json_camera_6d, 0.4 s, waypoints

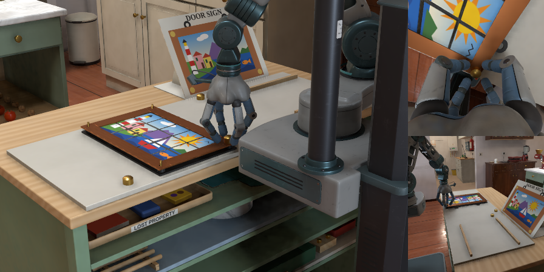R 62 -4 1681, 2 92 38, 92 -16 35, 42, tips 0 -31 157, 31 0 157, 0 31 157, -30 0 157. Base. Camera 1493, -2 -92 -38
{"arm": {"position": [0.062, -0.004, 1.681], "rotation": [-0.385, -0.349, 0.854, 0.923, -0.162, 0.350], "gripper": 0.042, "thumb": [0.000, -0.031, 0.157], "index": [0.031, 0.000, 0.157], "middle": [0.000, 0.031, 0.157], "ring": [-0.030, 0.000, 0.157]}, "base": [0.000, 0.000, 0.000]}

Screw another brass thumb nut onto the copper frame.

{"arm": {"position": [0.062, -0.038, 1.685], "rotation": [-0.385, -0.349, 0.854, 0.923, -0.162, 0.350], "gripper": 0.043, "thumb": [0.000, -0.032, 0.157], "index": [0.031, 0.000, 0.157], "middle": [0.000, 0.032, 0.157], "ring": [-0.030, 0.000, 0.157]}, "base": [0.000, 0.000, 0.000]}
